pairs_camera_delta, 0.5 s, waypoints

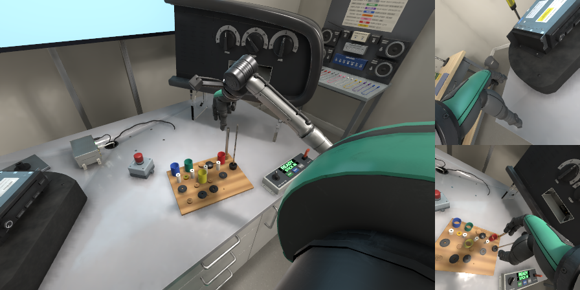R 10 -77 638, -3 77 64, -21 -63 75, 45, tips 15 17 124, 24 77 125, 6 77 125, -10 41 66, -21 39 59. L -509 317 324, -2 78 63, 97 16 -17, 96, tips 15 12 123, 21 -106 124, 4 -106 125, -13 -107 122, -28 -104 102. Base. Head -42 38. Camera 1411, 3 -77 -64

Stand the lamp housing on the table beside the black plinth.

R: position x=+97 y=+79 z=+65 rotation rx=-1.5 ry=+2.7 rz=+12.4 grip=-1 thumb thumb_x=+0 thumb_y=+0 thumb_z=+0 index index_x=+0 index_y=+0 index_z=+0 ring ring_x=+0 ring_y=+0 ring_z=+0 little little_x=+0 little_y=+0 little_z=+0 | L: position x=+2 y=-1 z=+0 rotation rx=+0.6 ry=-0.3 rz=+0.5 | base forward=+0 left=+0 turn_left=+0.0 | head pan=+0.0 tilt=-0.2
